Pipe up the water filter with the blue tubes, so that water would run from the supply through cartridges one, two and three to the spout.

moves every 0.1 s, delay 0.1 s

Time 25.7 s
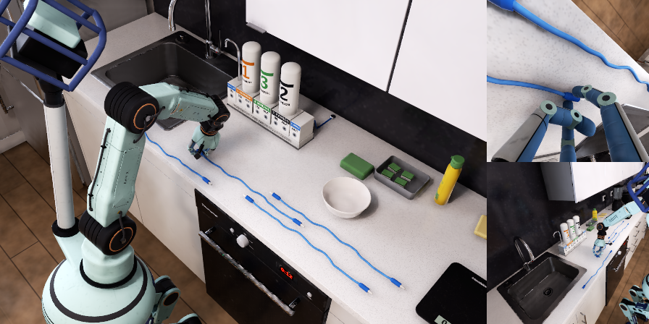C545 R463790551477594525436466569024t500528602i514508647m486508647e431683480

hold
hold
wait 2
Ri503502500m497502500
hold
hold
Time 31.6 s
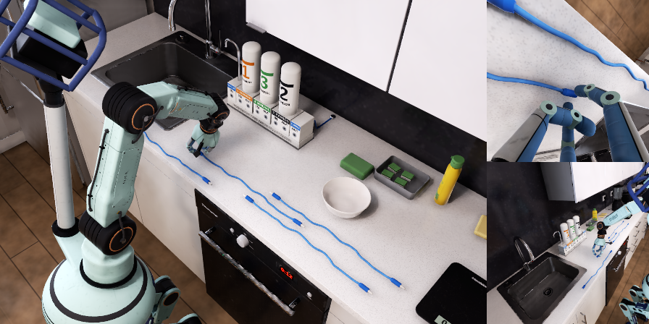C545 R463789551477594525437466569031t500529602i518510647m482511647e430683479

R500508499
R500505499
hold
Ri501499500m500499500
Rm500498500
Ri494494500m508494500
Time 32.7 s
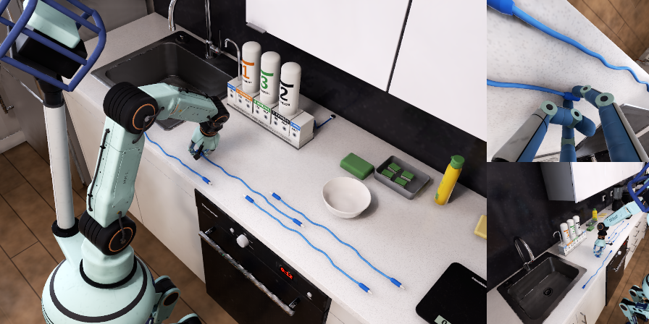C545 R462790551477594526437465569023t500529602i513508649m487507648e431683479

hold
hold
Ri501500498
Ri505502498
Ri507503499
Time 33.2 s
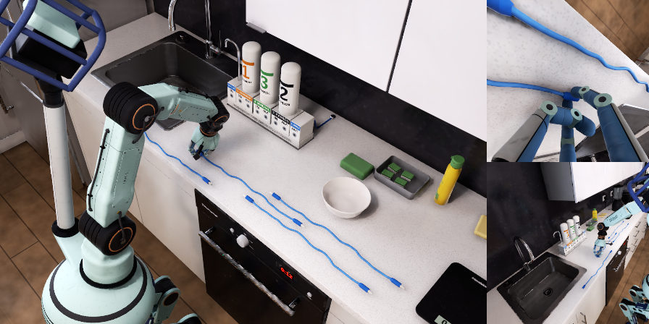C545 R463790551477594526437465569023t500528602i513508647m488507648e431683479

Ri504501498
Ri499499498
Ri496498499
Ri495498500
R499503500i496499501
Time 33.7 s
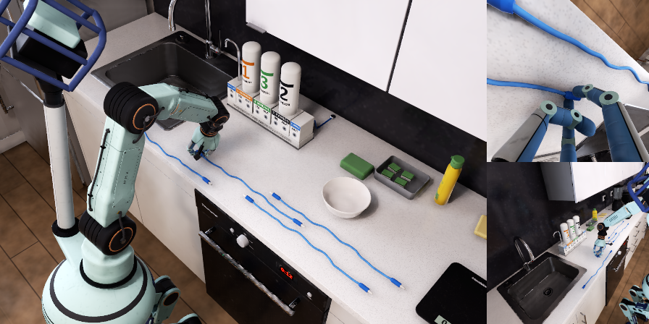C545 R463790551477594526437465569023t500529602i515508646m489508647e431683479

R499502499i494498501
Ri492497500
R499502500i491497500
R500501501i491497499
Ri493497497
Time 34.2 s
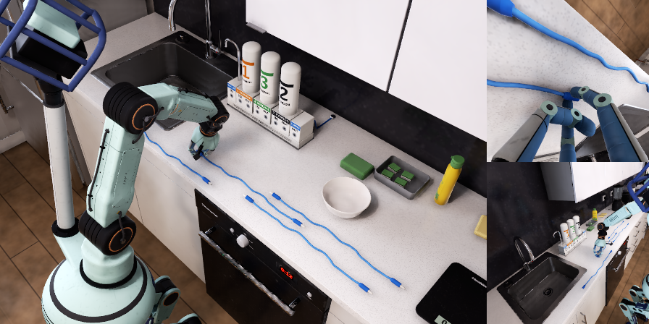C545 R462790550477594526437466569021t500529602i510506649m486506648e430683479

Ri496499496m503498499
Ri503502498
Ri506504499
Ri507504499
Ri504503499
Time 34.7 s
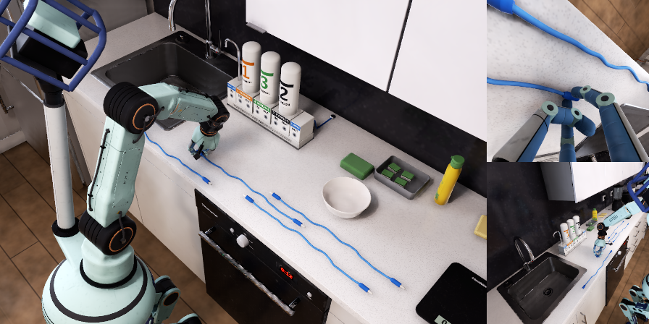C545 R463790551477594526437466569024t500529602i515509646m487506648e431683479

Ri499499500
Ri496498500
R499500500i496497501
R499498500i497498500
R499497500m502498500
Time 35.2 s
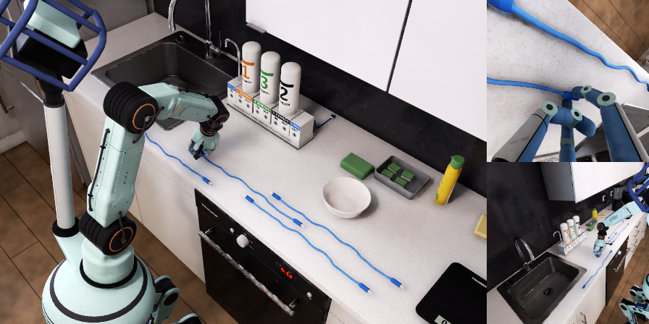C545 R462790551477594525437466569022t500529602i513507647m488505648e430683479

R499496499i497498499m503497500
R500496499i496498499m504497500
R500496500i495498499m505496499
R500496500i495499499
R500495500i495500498m505497499
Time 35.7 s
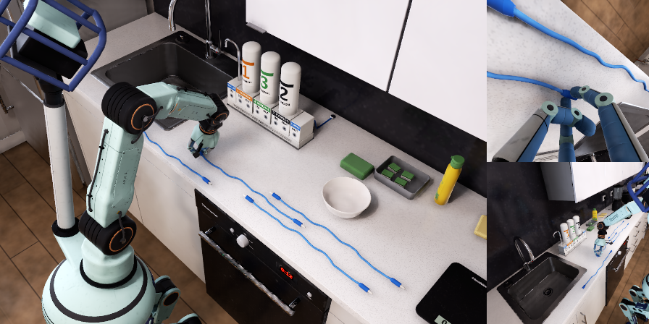C545 R462788551477594525437466569019t500529602i511506647m489501649e430682478

R500496500
R500497500i501501500
R500498500i504501501
hold
Rt500499498
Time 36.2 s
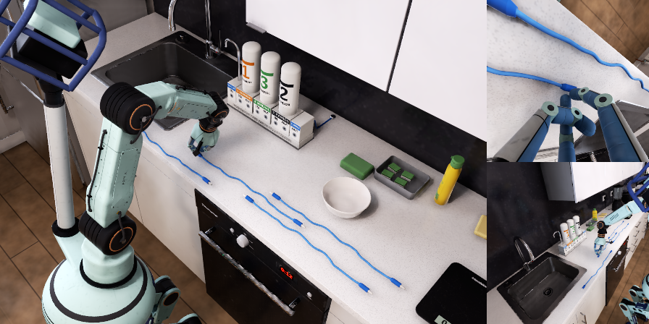C545 R462786551477594525437466569016t500528602i510507646m493499648e429682478

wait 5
Rt500501501
Rt500501502
hold
hold
Rt500500498
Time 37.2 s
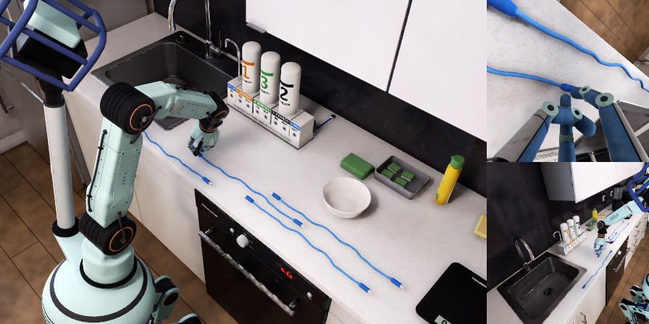C545 R462786551477594525437466569016t500528601i511507646m493499648e429682478

Rt500499498
hold
R500499500500498499500
R501499500500496499500
R501498500500493498500
R501498499500490498500t500501501
R501497499500487497500t500501502
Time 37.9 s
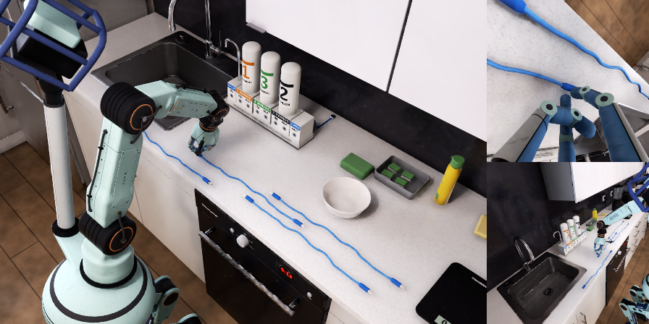C545 R463785550477595523429467563016t500528601i511507646m493499648e429682478

R501497499499485496500
R501497500499485496500
R501497499500485496500t500500498
R501497499500485496500t500499498
R501497499500485496500
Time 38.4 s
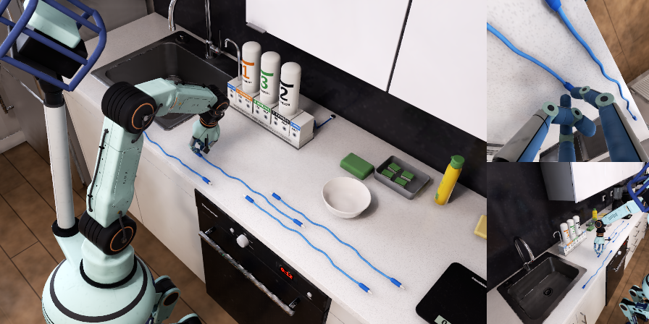C545 R463784550479596516412474540016t500528601i511507646m493499648e429683479

R501498499500485497500
R501498499500485497500
R501497499500484496500t500500501
R501497499499484496500t500501501
R501497499499485496500t500501502
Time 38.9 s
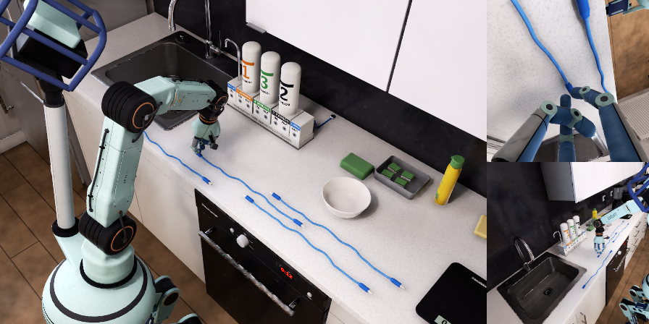C545 R464782549481598510403480513016t500528601i511507646m493499648e429683480

R501497500500485496500
R501497499500485496500
R501497499500485496500t500500498
R501497499500485496500t500499498
R501497499500485496500
